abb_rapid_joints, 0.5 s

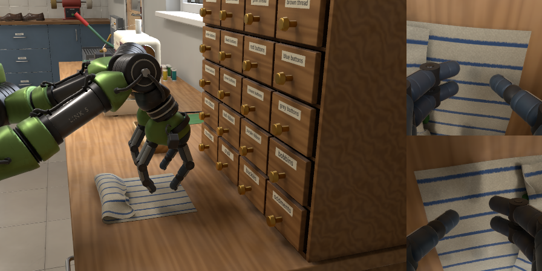R joints -17 6 111 -10 -84 -165, 512 -102 53, -11 0 -99, -99 0 11, 30, tips 0 -24 145, 12 23 147, -12 24 147. L joints -28 12 104 -15 -85 -155, 514 14 52, -11 0 -99, 99 0 -11, 30, tips 0 24 145, 12 -23 146, -12 -23 146. Torso joints 548. Base. Camera 341 -925 426, 28 91 -31, 96 -30 1
T_ROB_R: MoveAbsJ [-17.2,6.5,110.6,-9.6,-84.4,-164.6], vmax, fine, tool0;
T_ROB_R: g_MoveTo 30.3;
T_ROB_R: Set_thumb [0.0,-24.0,145.2];
T_ROB_R: Set_index [11.5,23.4,147.0];
T_ROB_R: Set_middle [-11.5,23.5,146.7];
T_ROB_L: MoveAbsJ [-28.2,11.6,103.8,-15.4,-84.8,-154.8], vmax, fine, tool0;
T_ROB_L: g_MoveTo 30.4;
T_ROB_L: Set_thumb [0.0,24.5,145.3];
T_ROB_L: Set_index [11.5,-22.9,146.5];
T_ROB_L: Set_middle [-11.5,-23.1,146.3];
Set_torso [547.8];
Set_base [0.0,0.0,0.0];

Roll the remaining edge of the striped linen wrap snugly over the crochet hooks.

T_ROB_R: MoveAbsJ [-16.8,7.5,108.3,-11.0,-77.1,-164.5], vmax, fine, tool0;
T_ROB_R: g_MoveTo 30.2;
T_ROB_R: Set_thumb [0.0,-23.8,145.2];
T_ROB_R: Set_index [11.5,23.3,147.0];
T_ROB_L: MoveAbsJ [-27.7,12.5,101.4,-17.9,-77.8,-154.5], vmax, fine, tool0;
T_ROB_L: g_MoveTo 30.6;
T_ROB_L: Set_thumb [0.0,24.6,145.2];
T_ROB_L: Set_index [11.5,-22.8,146.4];
T_ROB_L: Set_middle [-11.5,-23.0,146.4];
